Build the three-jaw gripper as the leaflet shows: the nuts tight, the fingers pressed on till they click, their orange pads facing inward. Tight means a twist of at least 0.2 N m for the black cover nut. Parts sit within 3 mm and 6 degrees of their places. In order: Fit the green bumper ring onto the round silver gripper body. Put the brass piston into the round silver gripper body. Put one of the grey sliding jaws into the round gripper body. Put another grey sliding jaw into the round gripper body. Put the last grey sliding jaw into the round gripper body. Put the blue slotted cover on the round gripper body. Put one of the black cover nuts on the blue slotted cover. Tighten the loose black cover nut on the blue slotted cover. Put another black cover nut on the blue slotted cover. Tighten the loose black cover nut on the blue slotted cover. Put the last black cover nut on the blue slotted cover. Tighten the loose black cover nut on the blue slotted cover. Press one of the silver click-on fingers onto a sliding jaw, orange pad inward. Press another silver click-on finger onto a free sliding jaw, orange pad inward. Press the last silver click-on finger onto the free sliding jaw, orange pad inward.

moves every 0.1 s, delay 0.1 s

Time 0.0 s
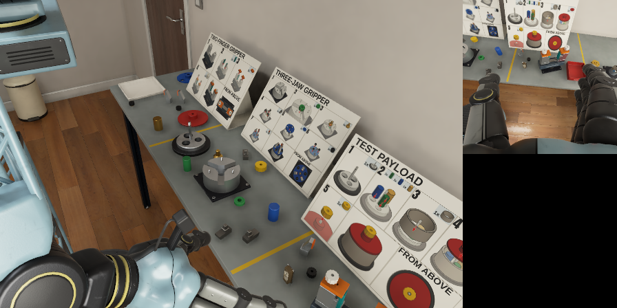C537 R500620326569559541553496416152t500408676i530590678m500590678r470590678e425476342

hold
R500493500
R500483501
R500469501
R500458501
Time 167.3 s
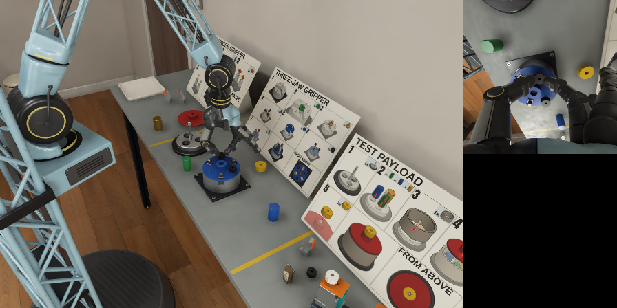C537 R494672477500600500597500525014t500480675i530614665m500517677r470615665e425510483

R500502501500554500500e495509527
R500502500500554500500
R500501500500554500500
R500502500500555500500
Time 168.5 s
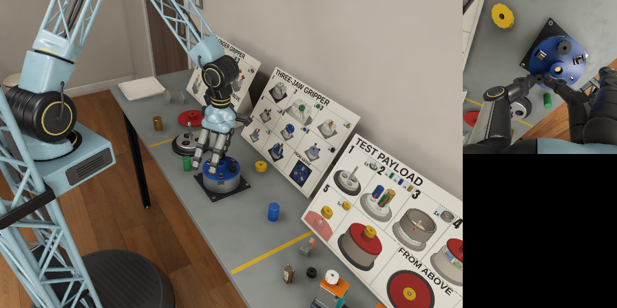C537 R494672478500600500447500415013t500480675i530613666m500517677r470614666e419524516

R500502499499541500500
R501502499500528500500
R501502499500514500500
hold
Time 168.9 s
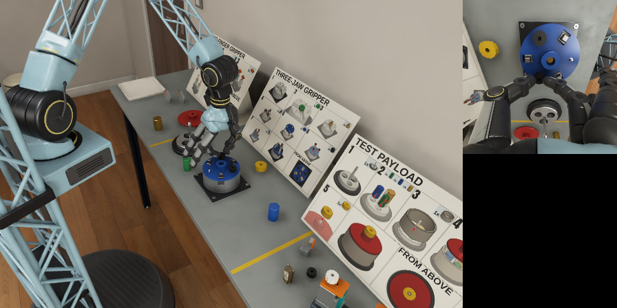C537 R494672478500600500410501456013t500480675i530613666m500517677r470614666e417530525

hold
Rr500500499
R500499499t500502500m500498500
R500497499500498500500t500499500m500500501r500501500
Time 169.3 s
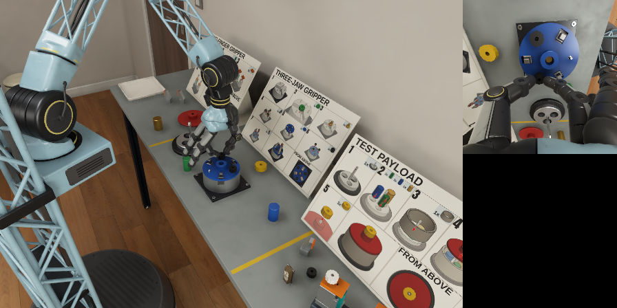C537 R494672478500600500409500459013t500480675i530613666m500517677r470613666e417531526

R500498499500486500500m500501500r500501500
R501499500500472500500t500499500e502490487
R501499500500460500500t500498500m500502500r500499501
R500499500500453500500t500498500m500502500r500504497
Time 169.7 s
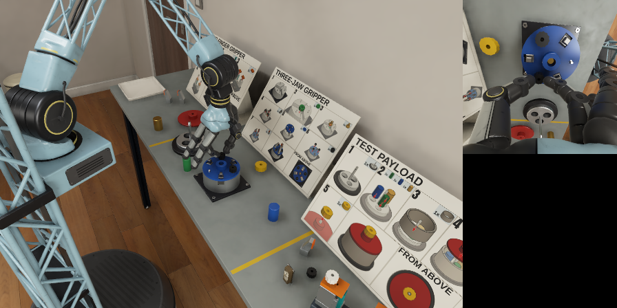C537 R494671477500600500418500442015t500479675i530613666m500517677r470613667e417528523

R500499500500450500500t500498500i500505497m500504500
R500499500500449500500t500498500i500508494r500505496
R501500501500449500500t500498501i500508494m500503501r500505496
R500500500500448500500i500505496m500502501r500505496
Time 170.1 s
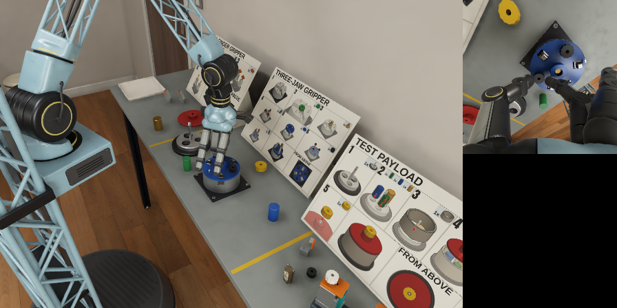C537 R494671477500600500475500403020t500477675i530619662m500521677r470615665e419521511

R501499500500447500500r500505496e505487474
R500499500500447500500t500499500i500503497m500501500r500505496
R500500501500447500500i500502498r500505495
R500500500500447500500
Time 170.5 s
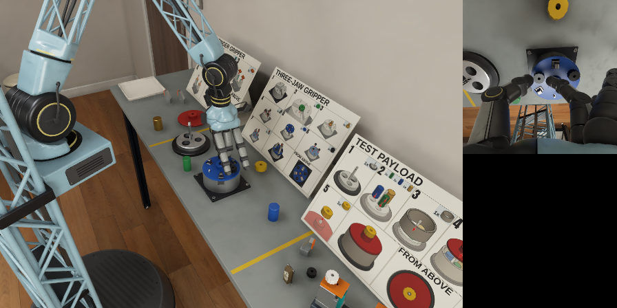C537 R494671478500600500549499413024t500475676i530623658m500522678r470621661e421515500

R500499500500447501500r500504496
R500499501500447501500
R500500501500447500500
R500500500501447500500
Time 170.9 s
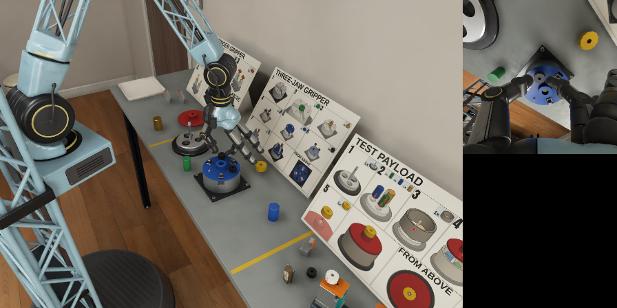C537 R494671478500600499596500472025t500475676i530624657m500523678r470621661e423511489

R500500500501447500500e504496480
R501499500500448500500r500505496
R500499501500447500500
R499499500500447500500
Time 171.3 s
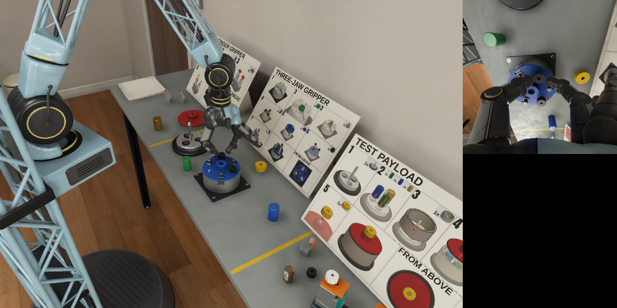C537 R494671478500600500589500546025t500475676i530624657m500523678r470622660e425509480

R500500499500448500500r500501499
R500500501500449500500
R500500501500450500500
R499500500500450500500
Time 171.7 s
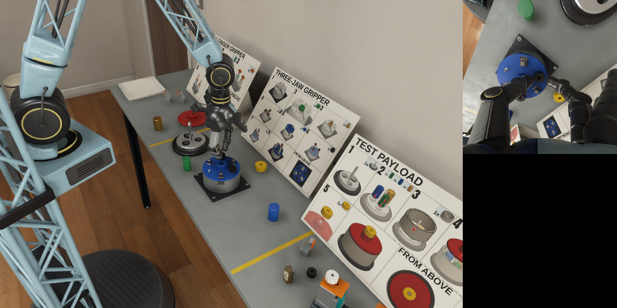C537 R494671478500600500541500591025t500475676i530624657m500523678r470625656e427508472

R499500500500450500500
R500500500500449500500
R500500500500449500500
R500500499500450500500
